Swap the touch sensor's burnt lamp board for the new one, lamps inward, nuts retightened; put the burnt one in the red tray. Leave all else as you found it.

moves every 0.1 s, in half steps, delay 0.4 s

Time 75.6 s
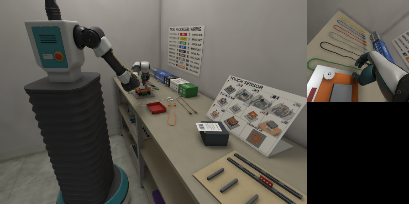C524 R479614603500600509492491599023t519532623i523570625m506570625r490540567l479539560e463579499

R464494541t496507499
R449494515t501510499
R452494479t506509500
R471498450t510504501
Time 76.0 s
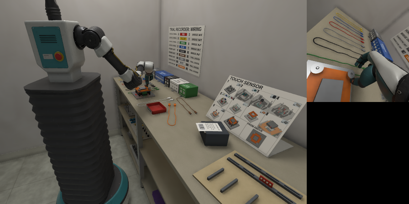C524 R486615607499600508492492599041t514514625i523570625m506570625r490540567l479539560e466576502

R504500442t509498501
R532502456t505493502
R546500488t500490502
R543500522t496491502
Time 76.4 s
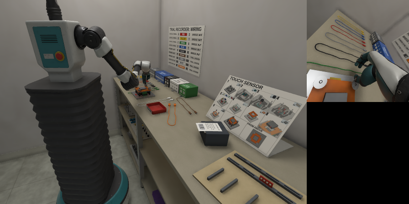C524 R478614609500600509492491599024t510530623i523570625m506570625r490540567l479539560e461578505

R521498549t492496500
R494496558t492503499
R464494543t495508499
R449494515t501511499
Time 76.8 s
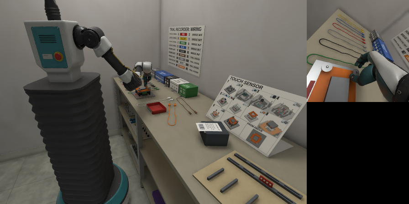C524 R485615603499600508492491599037t522518625i523570625m506570625r490540567l479539560e467576499

R452494479t506510500
R471498450t510504500
R504500444t508498501
R529502453t505492501
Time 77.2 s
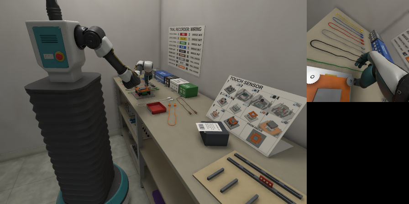C524 R482614611500600509492491599031t506523624i523570625m506570625r490540567l479539560e461577507

R530500474t500490502
Rt495490502
R504498501t494494501
Rt496498500
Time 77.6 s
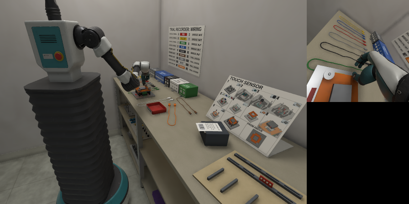C524 R480614603500600509492491599024t521531623i523570625m506570625r490540567l479539560e465578497

Rt498501499
hold
R500496500t500502500
R514496514
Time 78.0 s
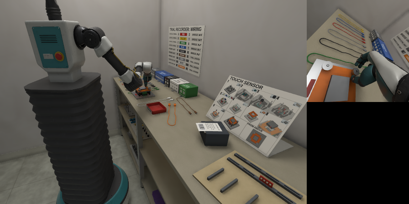C524 R483615601500600509492491599033t516521625i523570625m506570625r490540567l479539560e467577496

R526496530
R516496549t499502500
R490496555t499506499
R464496539t500507499
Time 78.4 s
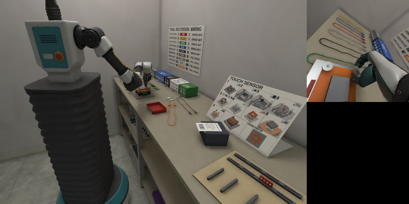C524 R483615602500600509492491599033t516522625i523570625m506570625r490540567l479539560e467576497

R450496513t504508499
R453496475t506505500
R473498450t506500500
R508496445t502497501
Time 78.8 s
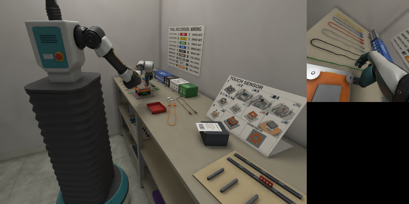C524 R485615610500600508492492599034t511520624i523570625m506570625r490540567l479539560e464576505

R534498460t500495501
R546498492t497494501
R541498524
R517496549t495499500
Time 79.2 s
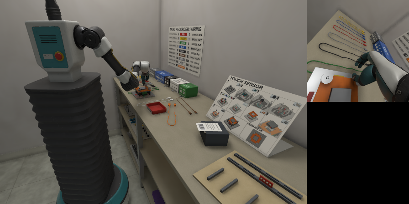C524 R478614605500600509492491599025t518529623i523570625m506570625r490540567l479539560e461579502

R488496557t497503500
R462496539t500503500
R450496511t503503500
R457496474t504501500
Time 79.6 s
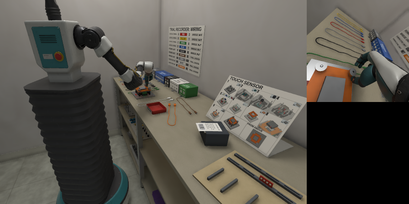C524 R486615606499600509492491599035t514520625i523570625m506570625r490540567l479539560e466576502

R479496449
R510496445t502497500
R530498458498500500500
R528496476490500501500t498497500
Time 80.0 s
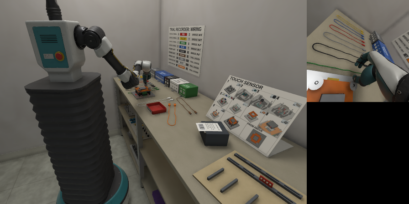C524 R479614611500600509492491599029t513526624i523570625m506570625r490540567l479539560e461578507

R511492491484500500500t498499500
R500490498486500500500t499500500
R496494499
hold
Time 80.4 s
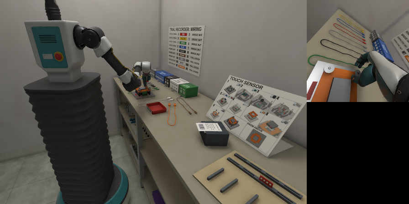C524 R482614601500600508492492599031t517523624i523570625m506570625r490540567l479539560e465578497

Rt500505500i500496500m500496500
hold
Ri500496500m500496500
Rt499504500i500496500m500496500
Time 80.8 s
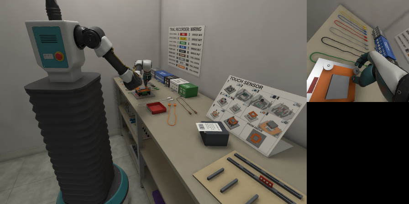C524 R482614600500600500492500600032t515523624i523570625m506570625r490540567l479539560e466576499

Rt499504500i500496500m500496500
Rt500504500i500496500m500496500
Rt500499500i500495500m500501500
Rt500504499i500499500m500499499r500500499l500500499
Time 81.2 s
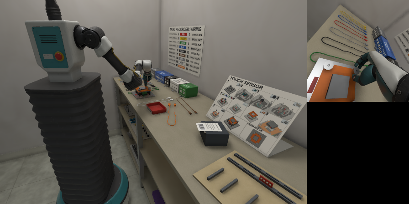C524 R483614600500600500492500600023t516528624i523565625m506566625r490540567l479539560e466576499

Rt501510497i500498499m500496498r500500497l500500498
Rt501515496i499496498m500494498l501500497
R498496500500494498500t501510497i499496498m500495498r500500497
R498496500500462498500t501510498r500500497l501501497
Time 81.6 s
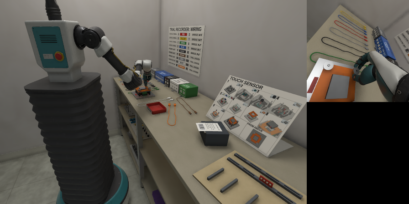C524 R482614600500600500492500600020t515528625i524562626m506564625r490540566l479539560e466576499

R498498500500426500500i499495499
R500496500500404500500t501511497m500494498r500500497l500500498
R500496500500398500500t501513496r499500497l500500498
R498496502500410502500t501514496i499494498m500493498l500500498
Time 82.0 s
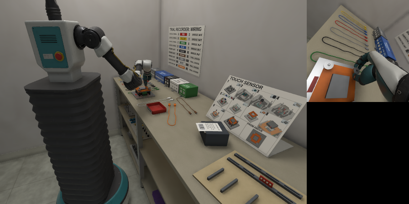C524 R482614600500600500489500599018t515530624i523562625m506564625r491540563l479539557e467576499

R496494501500432502500i499493498r500501497l500501498
R496492501500450502500t500513496l500501498
R496492499500456500500t499514496r500501498
R496490499500458500500
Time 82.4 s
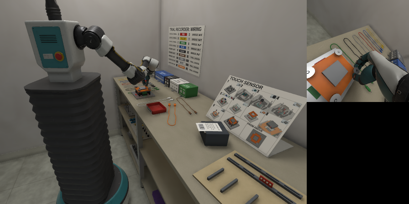C524 R483614600501600500432501574017t516530624i523563625m506564625r490540559l479540554e471570509

R496486499500458500500
R496484499500458500500r500501499l500501499
R496484499500456500500
R496482499500456500500
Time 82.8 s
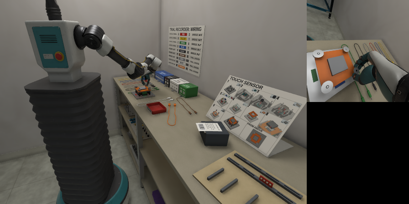C524 R483613600500600500411500545017t516530624i524562625m507563625r490541557l478541552e469564521

R496480499500458500500
R494482497500468500500
R495488495500484498500
R497494495
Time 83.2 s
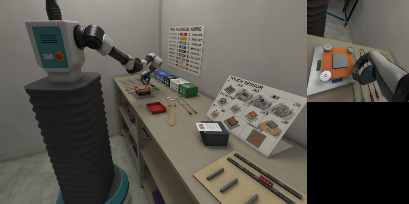C524 R483611600500600500402500518017t515530624i523562625m507563625r490542556l478542551e466558531

hold
R496494497500500500500
R496494497
R496492497
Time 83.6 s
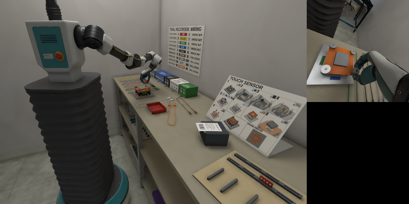C524 R482609600500600500400500500017t515530624i523562625m507564625r490542556l478542551e463552539

R505488495500504500500
R528486490500524500500
R557488484500548500500
R584492475500568500500
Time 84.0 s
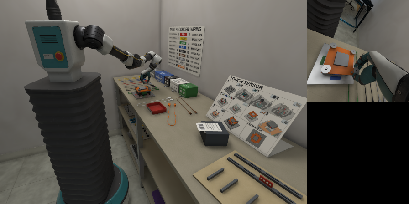C524 R482609601500600500400500499017t515530624i523562625m507564625r490542556l478542551e463552539

R601494472500580500500
R609496471500586500500
R609498473502590500500
R607510474502590498500
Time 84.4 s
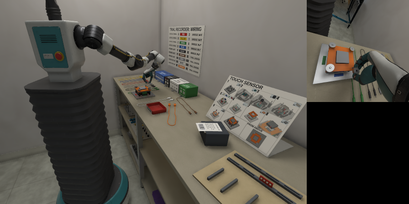C524 R490608599500600500402500521017t515530624i523562625m507564625r490542556l478542551e468553535

R603524474500590498500
R592546476500588498500
R577562480502586498500
R555574485502578498500t502513496m499492497r499501500
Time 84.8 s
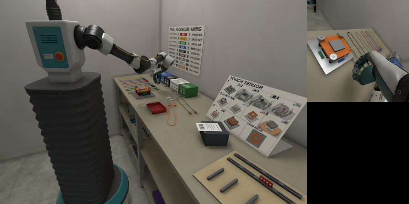C524 R515609593500600500436500577017t515530624i523562625m507564625r490542556l478542551e482554516

R532574490500566498500
R511558495500540498500
R500538498t501509498i500496499m500495498
Rt500503500i500499500m500499500
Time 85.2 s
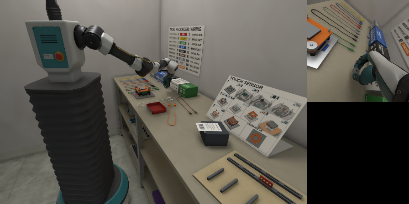C524 R531620590499600500489500599017t515530624i523562625m506563625r490542556l478542551e484557508

Rt499499500i500501500m500502500
R496498497t499497500i500503500m500504500
Rt500495500i500506500m500505500r500499500
Rt500494500i500507500m500505500r500500503l500499501
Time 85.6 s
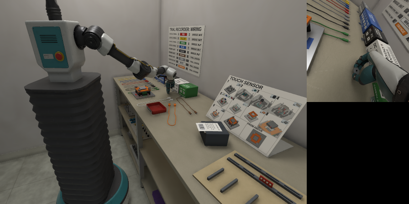C524 R533629589499600500507500600018t516529625i524562625m506563625r490543556l478542551e480560509

Rt500497500i500505500r500498506l501498505
Ri500502500r500499504l500498504
Rr500499505l501499506
Rr500499505
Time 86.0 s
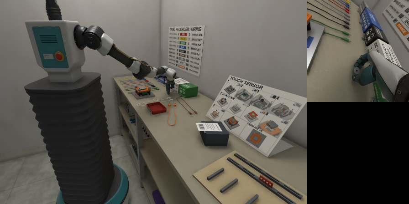C524 R533630589500600500506500600027t515526625i524567626m506568625r490542556l478542551e480561509

R496494497r500499503l501499504
Rr500500502l500500502
Rl500500501
hold
